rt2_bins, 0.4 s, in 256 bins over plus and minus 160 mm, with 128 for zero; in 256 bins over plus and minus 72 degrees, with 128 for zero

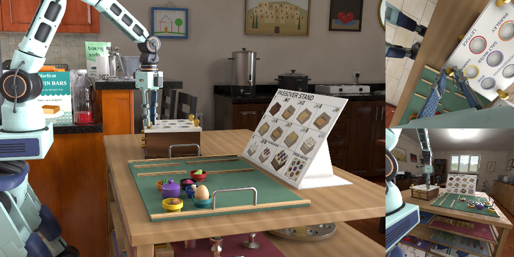R 457 92 150, 0 0 -100, 70 72 0, 23. Base. Camera 283 -1373 376, 22 96 -17, 97 -23 1

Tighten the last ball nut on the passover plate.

0 128 128 128 128 128 45 255 128 128 128
